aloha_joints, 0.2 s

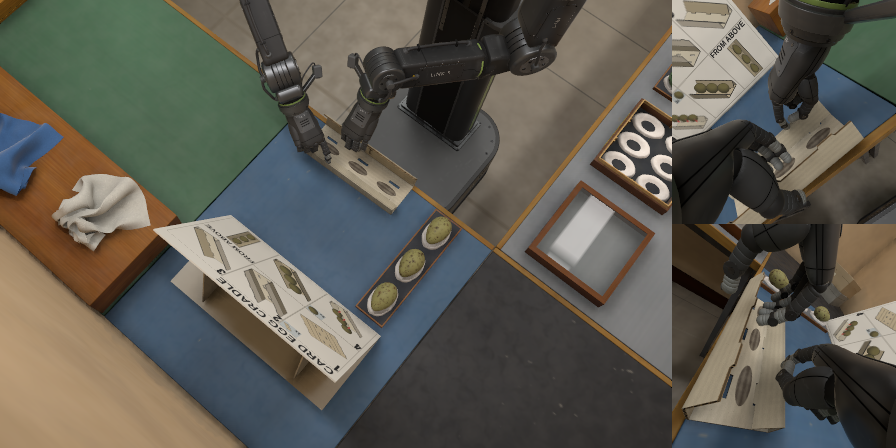R joints 53 31 -105 81 68 -16 -14, 427 -51 39, 1 3 -100, 35 94 3, 0, tips 28 65 79, 23 86 104, 5 34 54, -8 32 49, -18 31 46. L joints -5 2 -37 103 -16 -80 39, 353 14 82, -24 -1 -97, -97 -3 24, 32, tips 13 -17 104, 17 -61 106, 3 -61 105, -11 -63 102, -23 -64 92. Torso joints 912. Base. Camera 890 391 1419, -24 -20 -95, -64 77 1
[-0.085, 0.032, -0.649, 1.803, -0.278, -1.401, 0.678, 0.40, 0.013, -0.017, 0.104, 0.017, -0.061, 0.106, 0.003, -0.061, 0.105, -0.011, -0.063, 0.102, -0.023, -0.064, 0.092, 0.918, 0.543, -1.840, 1.410, 1.192, -0.272, -0.236, 0.00, 0.028, 0.065, 0.079, 0.023, 0.086, 0.104, 0.005, 0.034, 0.054, -0.008, 0.032, 0.049, -0.018, 0.031, 0.046, 0.912, 0.000, 0.000, 0.000]

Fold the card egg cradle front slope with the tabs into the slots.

[-0.075, 0.032, -0.642, 1.754, -0.271, -1.361, 0.683, 0.40, 0.013, -0.017, 0.104, 0.017, -0.061, 0.106, 0.003, -0.062, 0.105, -0.011, -0.062, 0.102, -0.023, -0.064, 0.092, 0.915, 0.530, -1.842, 1.390, 1.183, -0.293, -0.227, 0.00, 0.027, 0.066, 0.080, 0.022, 0.078, 0.105, 0.005, 0.033, 0.054, -0.008, 0.032, 0.049, -0.018, 0.032, 0.045, 0.911, 0.000, 0.000, 0.000]
